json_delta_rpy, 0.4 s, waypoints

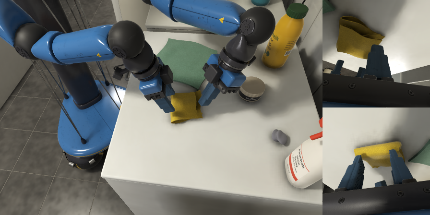R 603 117 56, 24 29 -93, -77 64 0, 48. L 670 192 61, -9 -41 -91, 98 -22 0, 0. Camera 902 -106 554, -48 31 -82, 60 80 -5

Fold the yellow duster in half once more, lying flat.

{"right": {"position": {"x": 5.3, "y": 3.5, "z": -20.0}, "rotation": {"roll": 2.3, "pitch": -2.0, "yaw": -1.9}}, "left": {"position": {"x": -0.5, "y": -0.8, "z": 0.4}}}
